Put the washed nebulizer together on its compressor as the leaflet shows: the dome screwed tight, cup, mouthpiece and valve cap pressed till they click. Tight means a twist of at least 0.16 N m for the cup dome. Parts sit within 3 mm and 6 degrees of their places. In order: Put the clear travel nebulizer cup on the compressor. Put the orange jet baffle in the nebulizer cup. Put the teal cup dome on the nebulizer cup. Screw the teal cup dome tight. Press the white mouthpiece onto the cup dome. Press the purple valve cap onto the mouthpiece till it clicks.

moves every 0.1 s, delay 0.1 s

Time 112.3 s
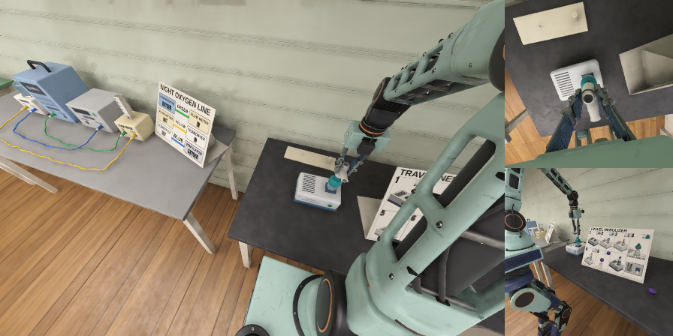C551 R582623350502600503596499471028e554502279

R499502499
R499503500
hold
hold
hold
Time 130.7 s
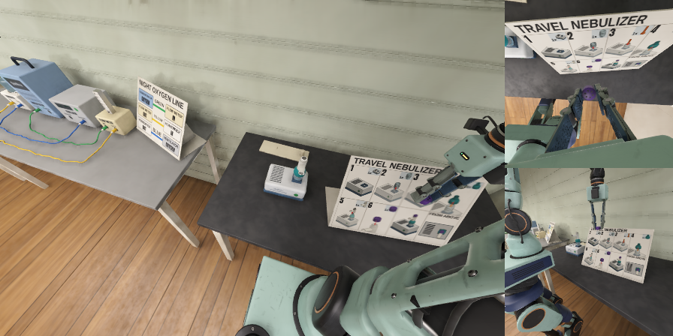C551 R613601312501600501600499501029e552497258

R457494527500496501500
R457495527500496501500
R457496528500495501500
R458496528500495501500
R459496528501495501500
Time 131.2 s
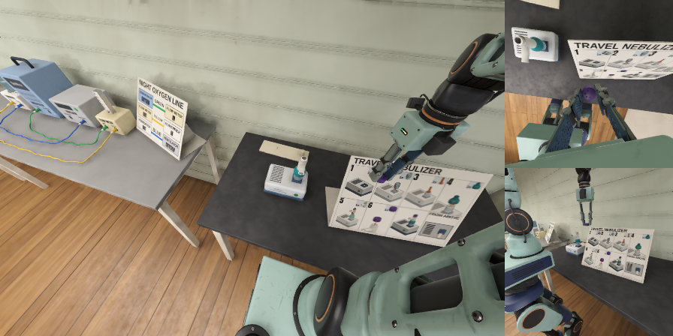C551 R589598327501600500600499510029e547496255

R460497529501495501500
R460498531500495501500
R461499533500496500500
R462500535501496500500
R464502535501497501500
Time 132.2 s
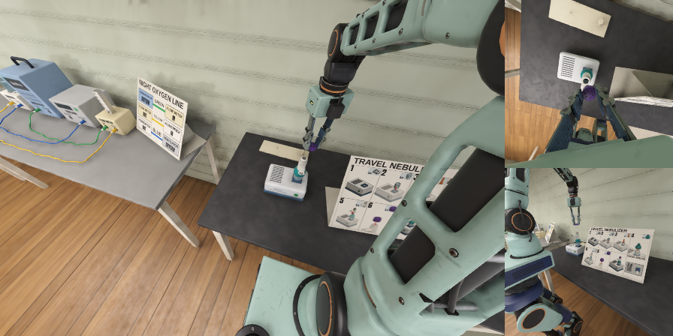C551 R549604361500600500598500521029e548500277

R499526501
R501518500
R501510500
hold
hold
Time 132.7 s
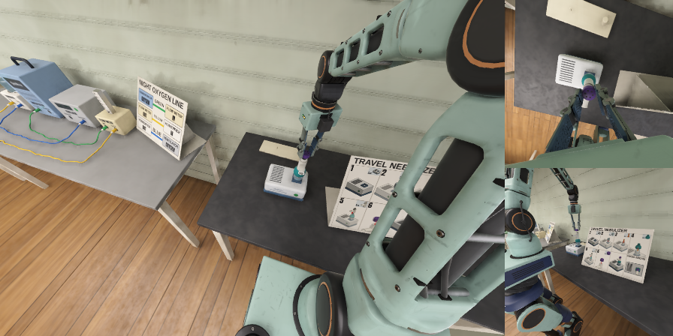C551 R549615362500600501598500521029e549503283

hold
R500501499
R500503498
R500505499
R500505500
hold
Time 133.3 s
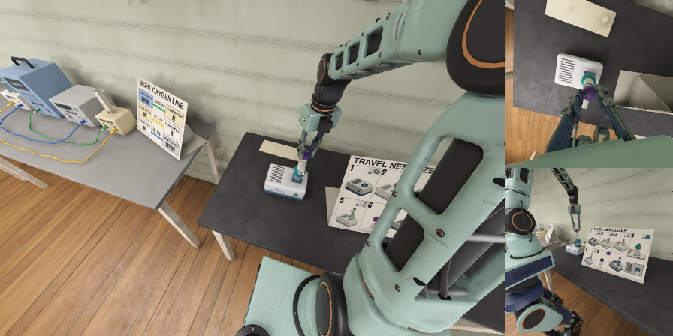C551 R549616362500600501598500521029e549503283

hold
hold
R499500500
R499501500
R499502499
hold
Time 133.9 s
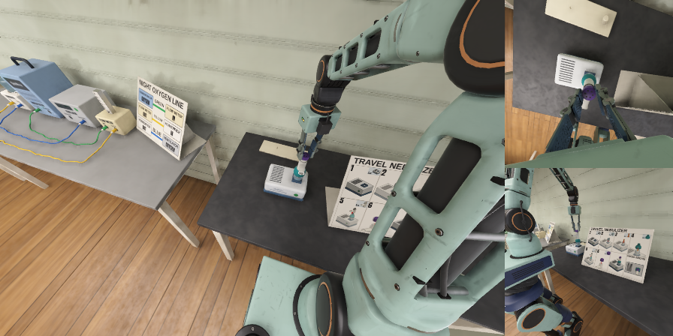C551 R548617362500600501598499521029e549503283

R500501500
R500501501
R500502501
R500502500
R500502499
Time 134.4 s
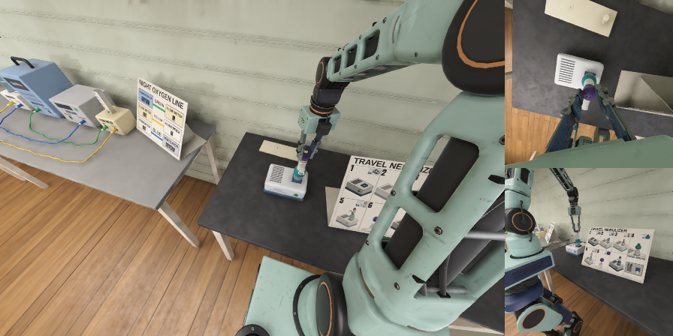C551 R548618362500600501598500521029e549503283

R501502500
hold
R500501500
R500502500
R500502500
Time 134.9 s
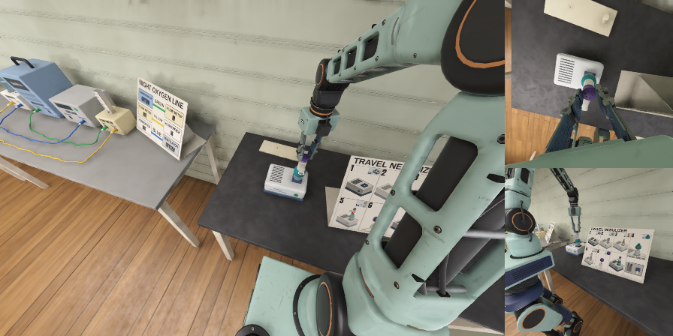C551 R548618362500600501598500521029e549503284

hold
R500501500
R500502500
R500502500
R500502500
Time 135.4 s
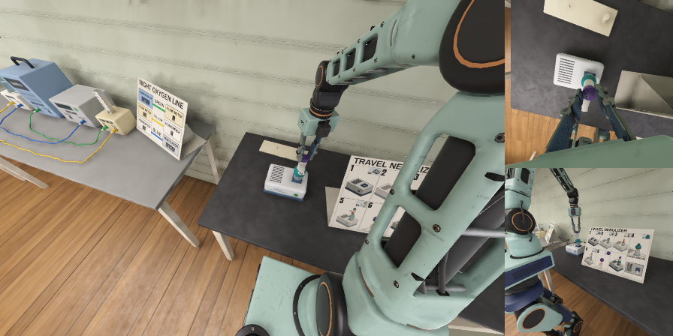C551 R548620362500600501598500521029e549503284

hold
R500502500
R500503500
R500500500
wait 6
R499501500
R499502500
hold
R500503500
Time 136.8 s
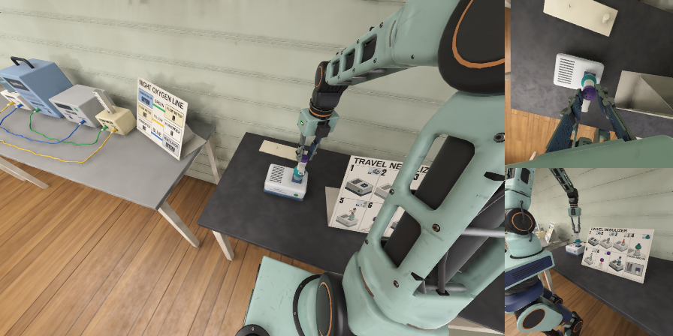C551 R548620362500600501598499521029e549503285

R500504500
hold
R500505500
R500506500
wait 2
R499504500
R499502500
R500501500
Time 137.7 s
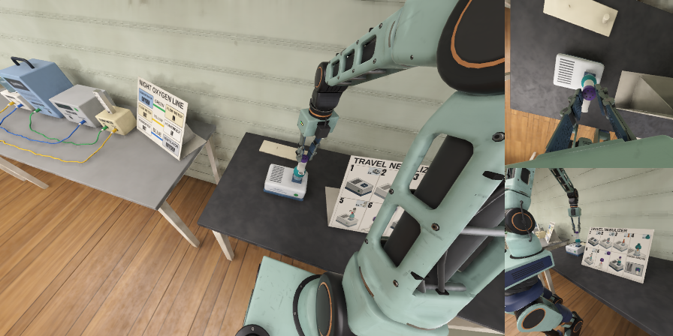C551 R548620362500600501598499521029e549503285

R500500500
hold
hold
R500499500
R500498500
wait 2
R500499500500500500521
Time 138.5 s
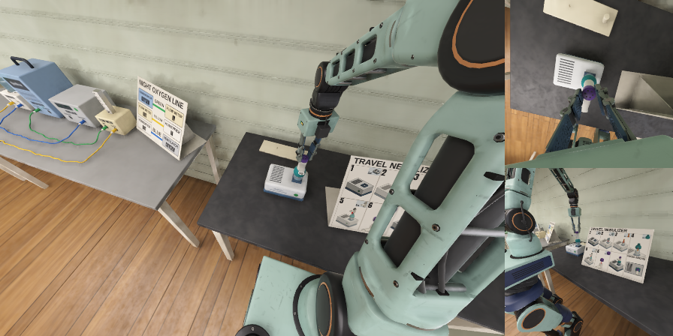C551 R548619362500600501598499521029e549503284

hold
hold
hold
hold
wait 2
R500495500500500500506
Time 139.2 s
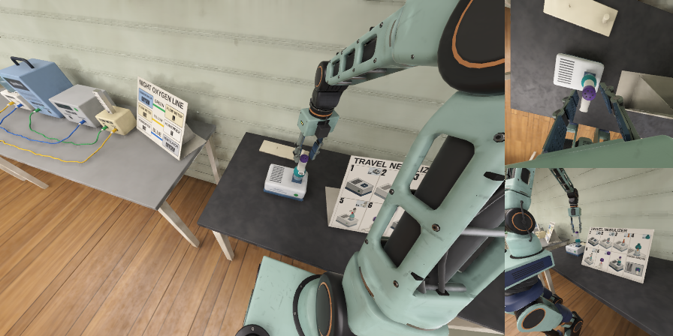C551 R548620362500600501598499521050e549503284

R500489499500500500517
R499482499
R499478500500500500527
R499472499
R499467497500500500529
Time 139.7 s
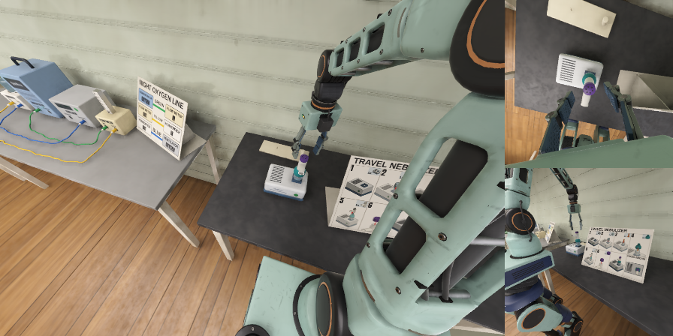C551 R548611362500600501598499521079e548501279

R498467491
R497469486499500500528
R495472481
R494475479500500500523
R495479479
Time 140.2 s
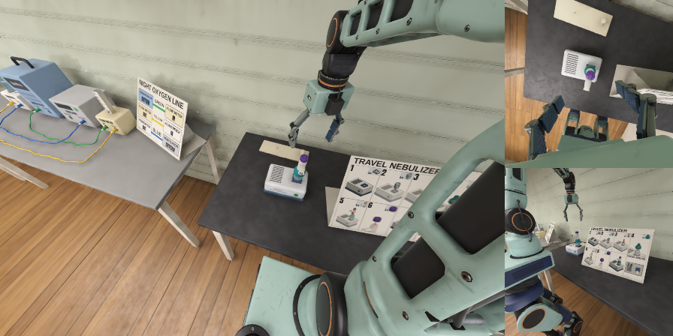C551 R547595356500600501598499521119e546498270

R496483483499500500511
R497487488
R498491492
R499495495
hold
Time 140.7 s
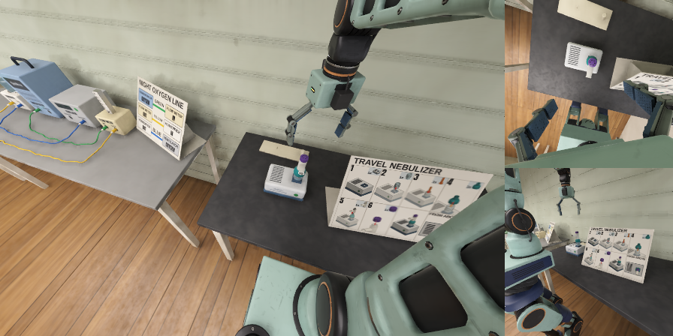C551 R545586347501600501598499521138e544496260

hold
R501504503500500500494
R502507505500500500483
R503511509
R504514512500500500475
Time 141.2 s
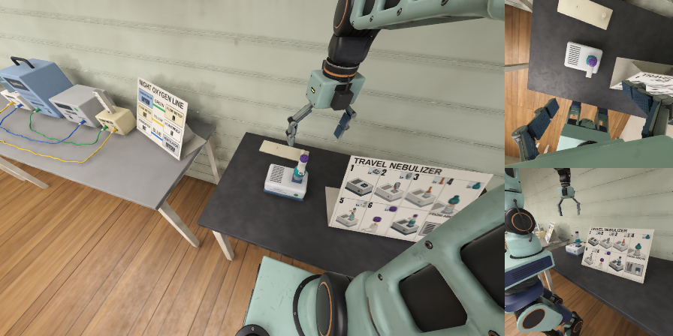C551 R545588349500600501598499521123e544497263

R504518515
R505521517500500500471
R505522518
R505523518501500500472
R504525515
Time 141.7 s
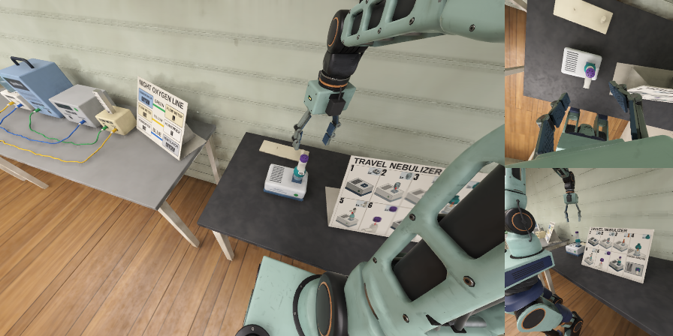C551 R548599357500600500598500521084e547500274

R503527511501500500472
R502528506
R501528503501500500488
R501524501
R501520500
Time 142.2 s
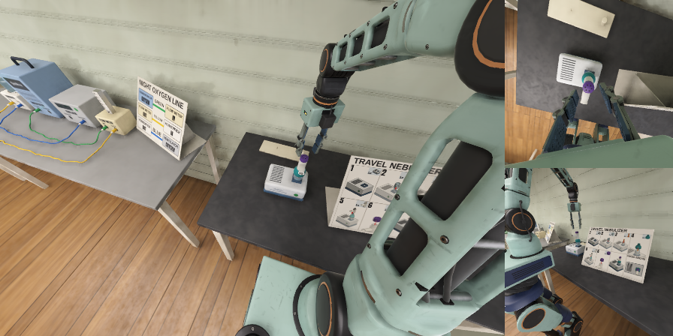C551 R549612362500600501598500521050e549502281

R500514500
R499511500
hold
R500501500
hold
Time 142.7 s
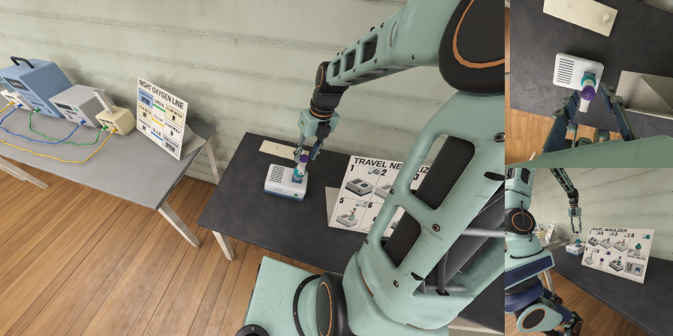C551 R549620362500600501598499521050e549503284

hold
hold
R499499500500500500460
R499499500500500500460
R499500500500500500460
R500500500500500500460
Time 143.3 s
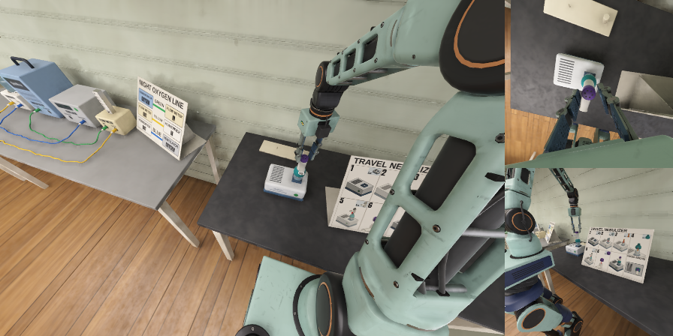C551 R548620362500600501598499521035e549503284

R500500500
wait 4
R500499500
R500498500
R499497500
R499497500
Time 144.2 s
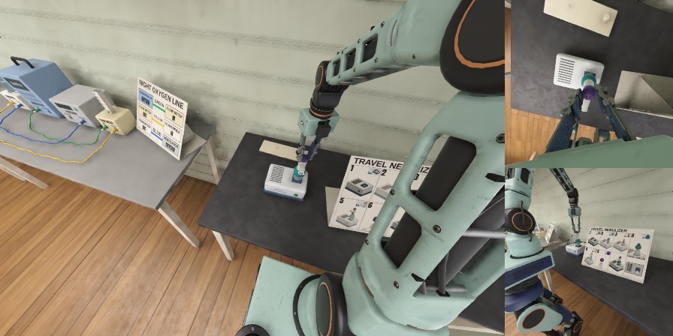C551 R548619362500600501598499521029e549503284

R500496500
R500495500
R500495500
R500496500
R500497500
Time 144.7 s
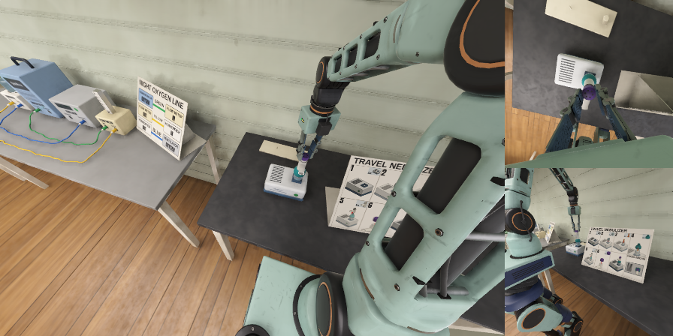C551 R548617362500600502598499521029e549503283

R500498500
hold
hold
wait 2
R501502500
hold
